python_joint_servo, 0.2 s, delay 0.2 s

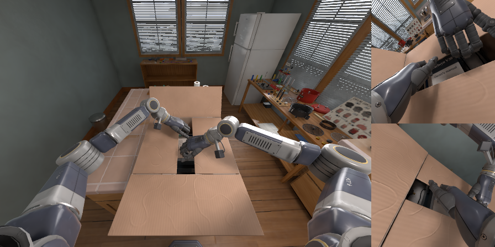R joints 40 78 -91 95 96 -57 -30, 456 -43 1156, -1 0 -100, 17 99 0, 0, tips 64 96 80, 23 81 105, 5 84 111, -13 78 105, -31 69 92. L joints 21 72 -70 58 92 -72 -51, 591 46 1157, 0 0 -100, -18 98 0, 0, tips 65 -96 80, 23 -81 105, 5 -84 111, -13 -78 106, -32 -68 91. Torso joints 802. Base. Head 0 41. Camera 120 0 1671, 75 0 -66, 0 -100 0
right.servo_j([0.696, 1.365, -1.593, 1.656, 1.671, -0.994, -0.527])
right.gripper.move(0.000)
right.move_thumb(0.064, 0.096, 0.080)
right.move_index(0.023, 0.081, 0.105)
right.move_middle(0.005, 0.084, 0.111)
right.move_ring(-0.013, 0.078, 0.105)
right.move_little(-0.031, 0.069, 0.092)
left.servo_j([0.375, 1.260, -1.223, 1.006, 1.610, -1.252, -0.897])
left.gripper.move(0.000)
left.move_thumb(0.065, -0.096, 0.080)
left.move_index(0.023, -0.081, 0.105)
left.move_middle(0.005, -0.084, 0.111)
left.move_ring(-0.013, -0.078, 0.106)
left.move_little(-0.032, -0.068, 0.091)
torso.move(0.802)
base.move(0.000, 0.000, 0.000)
head.move(0.001, 0.721)

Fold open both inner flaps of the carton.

right.servo_j([0.752, 1.307, -1.678, 1.660, 1.612, -0.916, -0.551])
right.move_thumb(0.064, 0.096, 0.079)
right.move_index(0.023, 0.080, 0.105)
right.move_little(-0.031, 0.068, 0.091)
left.servo_j([0.416, 1.186, -1.245, 1.008, 1.575, -1.201, -0.927])
left.move_thumb(0.065, -0.095, 0.080)
head.move(0.001, 0.720)
